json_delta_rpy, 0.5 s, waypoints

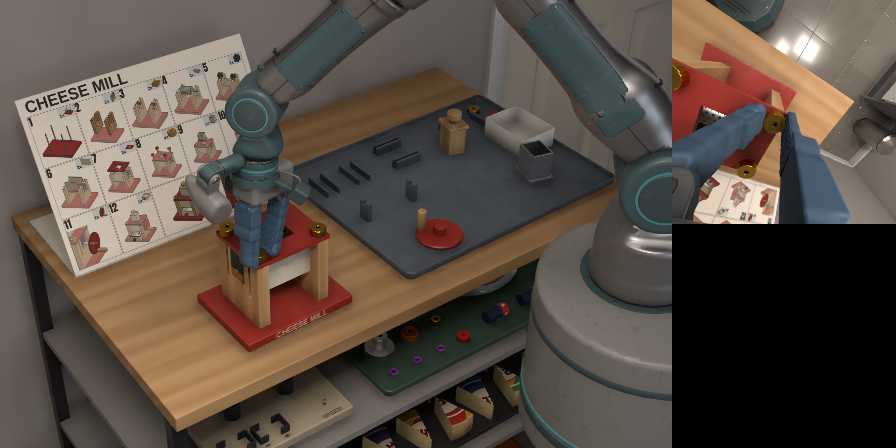R 385 442 153, -3 10 -99, -26 96 10, 24. Base. Camera -759 1073 1165, 67 -45 -59, -56 -83 1

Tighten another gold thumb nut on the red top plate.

{"arm": {"position": {"x": 8.3, "y": -0.2, "z": 0.6}, "rotation": {"roll": 0.1, "pitch": -0.2, "yaw": -35.6}, "grip": 0.00}, "base": {"forward": 0.0, "left": -0.2, "turn_left": 0.0}}
